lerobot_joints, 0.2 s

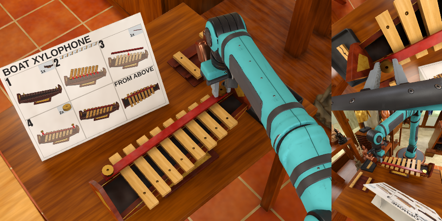R joints 13 13 88 0 79 -7, 767 -162 140, -1 0 -100, 10 99 0, 27. Camera 160 292 1140, 52 -24 -82, -49 -87 -5
{"j1.pos": 12.9, "j2.pos": 12.9, "j3.pos": 88.4, "j4.pos": 0.1, "j5.pos": 79.0, "j6.pos": -7.1, "grip.pos": 25}

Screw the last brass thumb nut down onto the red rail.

{"j1.pos": 12.9, "j2.pos": 12.7, "j3.pos": 88.5, "j4.pos": 0.3, "j5.pos": 78.5, "j6.pos": 24.8, "grip.pos": 20}
